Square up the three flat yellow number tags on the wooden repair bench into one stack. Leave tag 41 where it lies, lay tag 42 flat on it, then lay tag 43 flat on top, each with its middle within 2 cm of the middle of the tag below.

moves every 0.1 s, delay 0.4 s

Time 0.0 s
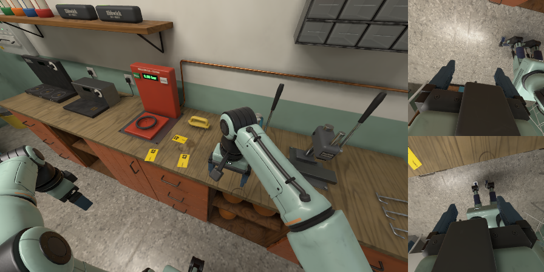C544 R519607308500600500593500462094e545566240 L388629298500600500593500462094e441560246

hold
R500497500 L500497500
R500489501e503490502 L501490501e496491496
R501479502e505479503 L501480502e494481494
R501469503501500500500e508468504 L501470503501500500500e493472494
R502465503e509463504 L501466504e495469495
R501467502e510462503 L501468503e496469496
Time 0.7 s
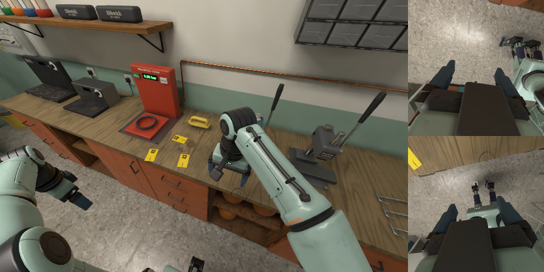C544 R519607308500600500593500462094e545566240 L388629298500600500593500462094e441560246

R500472500e512462503 L500473500e497471498
R499482498e513464501 L499481497499500500500e498474499
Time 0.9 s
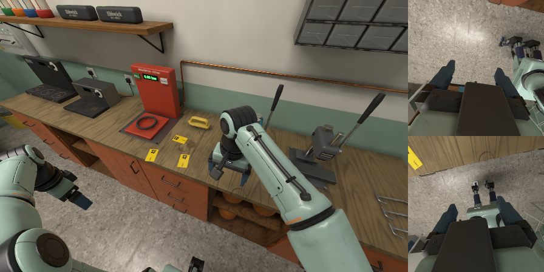C544 R519606308500600500593500462094e546566241 L388628298500600500592500462094e441560246

R499492498499500500500e511476501 L499490497e498483498
L499496498
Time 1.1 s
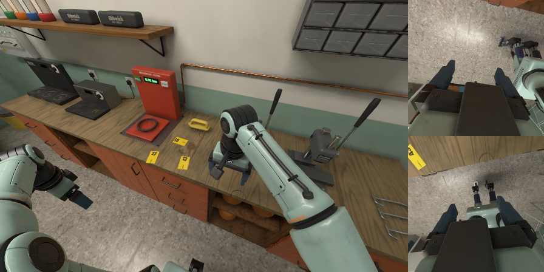C544 R519606309500600500593500462094e547566241 L388628299500600500593500462094e440561245

hold
hold
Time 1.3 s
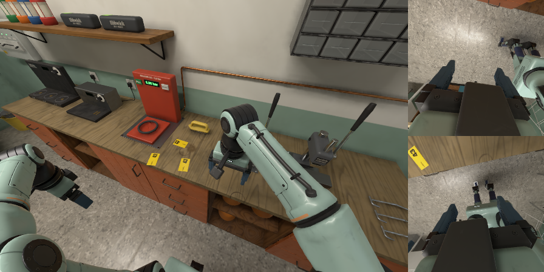C544 R519606309500600501593500462094e548565242 L388628299500600501593500462094e439561244

hold
hold
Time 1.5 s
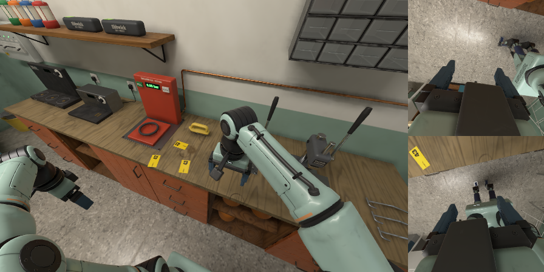C544 R519607309500600501593500462094e551564242 L388629299500600500593500462094e439561244

R501499502
L503502506501502500500
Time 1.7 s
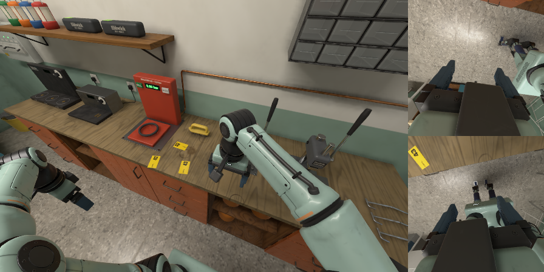C544 R519609308500600500593500462094e551563241 L388631298500600499592500462094e438561243

L506506513502506499500
L511511526503511498500
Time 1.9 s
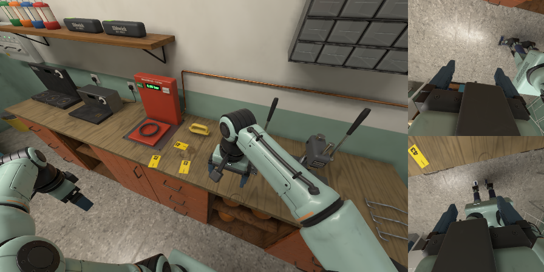C544 R519608308500600500593500462094e552564243 L388630298500600500593500462094e439561245

L517516540505516497500
L521520550506520497500
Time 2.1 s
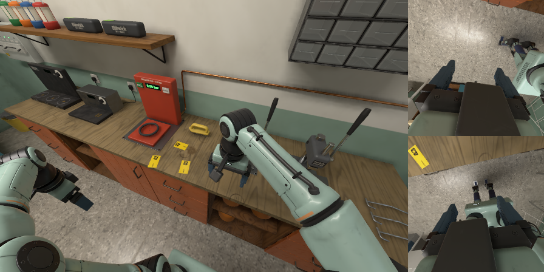C544 R519608308500600500593500462094e551564242 L388630298500600500593500462094e438561244

L524523555507522496500
L524524556507523495500
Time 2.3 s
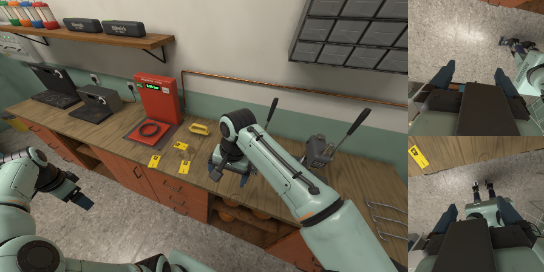C544 R519608308500600500593500462094e551564242 L388631299500600500592500461094e438561244

L525525557507523495500
L525525558506523495500
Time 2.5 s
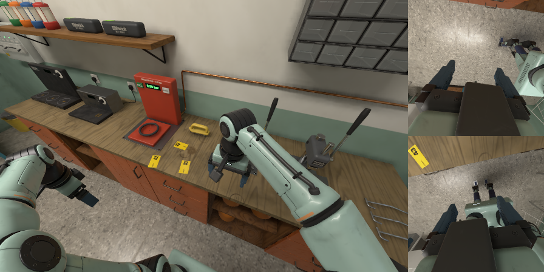C544 R519608308500600500593500462094e551564242 L391633305502600502589500454094e437562247

L526525558506523494500
L526525557506523494500
